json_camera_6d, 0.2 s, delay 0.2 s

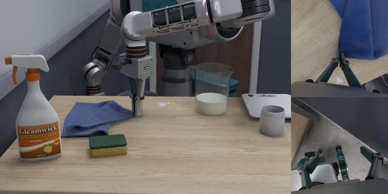R -227 145 1913, 1 95 33, -65 -24 72, 144. L -26 42 1334, 2 95 33, -63 -24 74, 3. Camera 1394, -1 -95 -33
{"right": {"position": [-0.227, 0.145, 1.913], "rotation": [-0.756, 0.224, -0.615, -0.654, -0.238, 0.718], "gripper": 0.144}, "left": {"position": [-0.026, 0.042, 1.334], "rotation": [-0.779, 0.217, -0.588, -0.627, -0.244, 0.740], "gripper": 0.003}}

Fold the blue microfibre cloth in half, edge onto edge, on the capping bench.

{"right": {"position": [-0.227, 0.145, 1.913], "rotation": [-0.756, 0.224, -0.615, -0.654, -0.238, 0.718], "gripper": 0.144}, "left": {"position": [-0.045, -0.003, 1.325], "rotation": [-0.684, 0.249, -0.685, -0.729, -0.213, 0.651], "gripper": 0.000}}
